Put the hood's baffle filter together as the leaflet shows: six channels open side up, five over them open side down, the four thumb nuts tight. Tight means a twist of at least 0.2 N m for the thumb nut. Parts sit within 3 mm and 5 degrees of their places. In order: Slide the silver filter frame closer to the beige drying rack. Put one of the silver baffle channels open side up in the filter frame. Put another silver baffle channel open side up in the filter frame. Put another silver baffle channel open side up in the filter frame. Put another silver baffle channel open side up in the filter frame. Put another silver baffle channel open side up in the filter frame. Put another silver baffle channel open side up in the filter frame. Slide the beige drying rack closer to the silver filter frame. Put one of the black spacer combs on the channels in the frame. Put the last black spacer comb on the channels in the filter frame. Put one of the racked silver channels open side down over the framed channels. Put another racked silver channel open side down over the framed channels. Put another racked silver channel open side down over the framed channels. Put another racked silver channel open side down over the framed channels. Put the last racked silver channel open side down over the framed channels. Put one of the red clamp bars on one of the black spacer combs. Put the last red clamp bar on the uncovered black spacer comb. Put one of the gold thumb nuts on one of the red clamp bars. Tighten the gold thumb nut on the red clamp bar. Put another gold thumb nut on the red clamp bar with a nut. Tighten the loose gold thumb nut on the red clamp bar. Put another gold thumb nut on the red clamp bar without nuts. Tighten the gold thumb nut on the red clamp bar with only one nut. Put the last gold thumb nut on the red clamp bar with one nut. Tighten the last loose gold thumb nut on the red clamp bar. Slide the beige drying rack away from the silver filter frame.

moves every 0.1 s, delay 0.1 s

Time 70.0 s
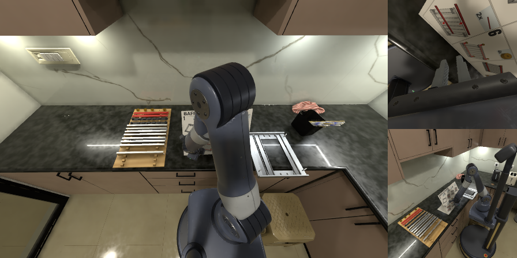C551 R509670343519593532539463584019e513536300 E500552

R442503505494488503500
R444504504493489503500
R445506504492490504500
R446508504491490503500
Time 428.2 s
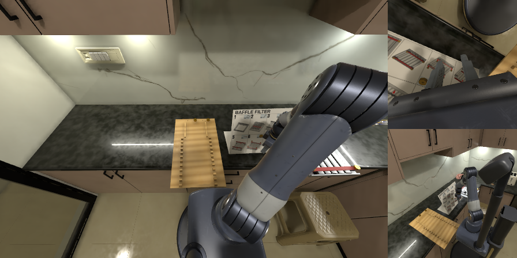C551 R599657340501600500429501429037e566534296 E500552

R458493509500481501500
R458494510500481501500
R460494511500481500500
R462495512500481500500
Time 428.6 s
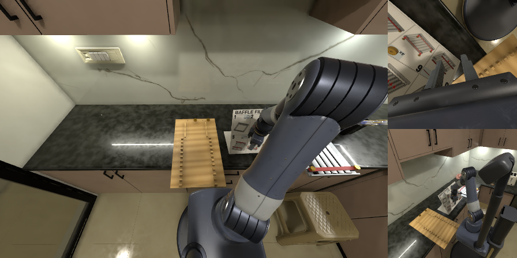C551 R581654344500600500453500412037e556531295 E500552

R462496513500481501500
R464498514500481501500
R465500516500481501500
R464501518500481501500
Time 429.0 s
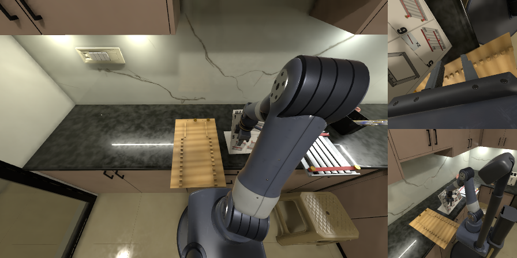C551 R564653350501600500480500402037e549530296 E500552

R465503519500481501500
R467504521500481500500
R469506523500481500500
R471506526501481501500
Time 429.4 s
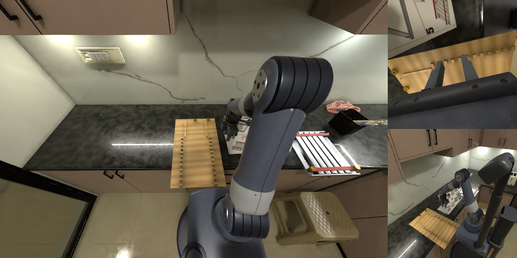C551 R547654360501600499513499401037e543533302 E500552

R473508528501480501500
R474511529500481501500
R475513530500481500500
R476513531501481500500
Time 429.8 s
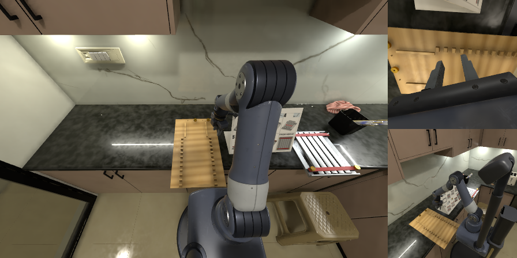C551 R535659372500600499542499409037e538538312 E500552

R476515532500481501500
R476517535500481501500
R476518537501481500500
R478519538501481500500
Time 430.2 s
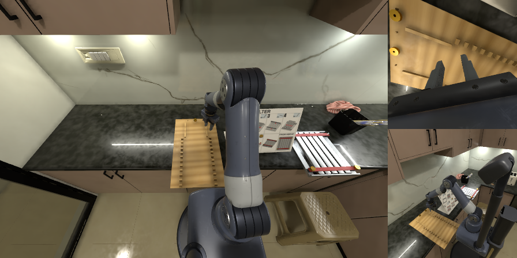C551 R524666387500600499566499425037e532549324 E500552

R479520540500481501500
R479521541500481501500
R478520541501481500500
R479519539501481500500
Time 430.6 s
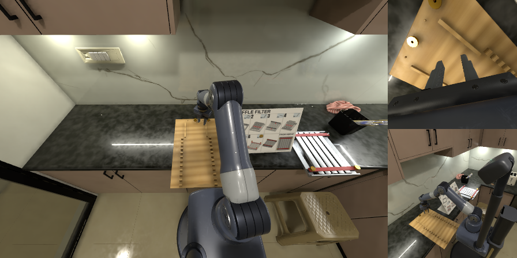C551 R514675405500600499585499448037e527565337 E500552

R480517539501482501500
R480516539501483501500
R485511529501487500500
R491507517501492500500
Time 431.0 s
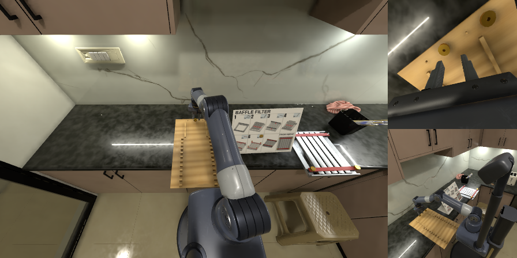C551 R505683422500600499596500472037e522587346 E500552

R497502507
hold
R500499500
hold
